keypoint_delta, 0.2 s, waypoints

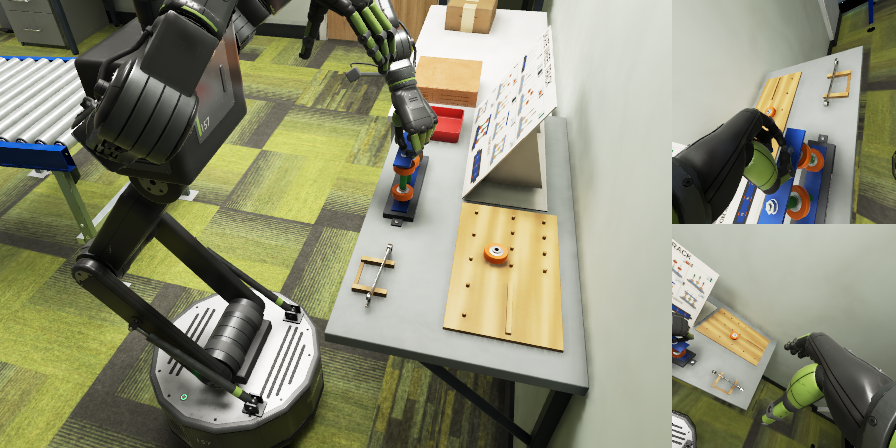R 3 316 708, 0 100 0, 96 0 -27, 96, tips 15 -12 123, 21 106 124, 4 106 125, -13 107 122, -28 104 102. L 133 652 949, 0 100 0, -43 0 90, 2, tips 17 -34 106, 19 -57 108, 7 -45 62, -10 -43 56, -22 -42 51. Base. Camera 1599, -2 67 75, 100 3 0

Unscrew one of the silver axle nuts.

R500501500501499500501499500 L499501498498500496499500507t501496498i501504497m500500500r500500500l500500500 B500500500
